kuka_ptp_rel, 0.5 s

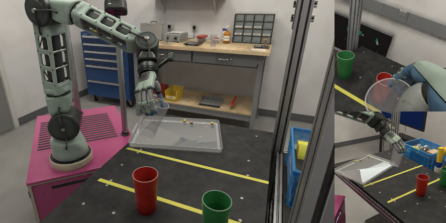R joints -80 -3 -34 114 -55 56 123, 709 208 234, 34 24 -91, 73 -67 10, 57, tips 12 5 104, 18 74 105, 3 75 105, -10 74 102, -23 71 92. Camera 1380 -33 528, -85 34 -39, 37 93 0

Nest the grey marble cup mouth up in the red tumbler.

PTP_REL {A1 5.16, A2 -1.27, A3 -2.13, A4 2.79, A5 -9.50, A6 -9.57, A7 20.05}
GRIP(42.0)
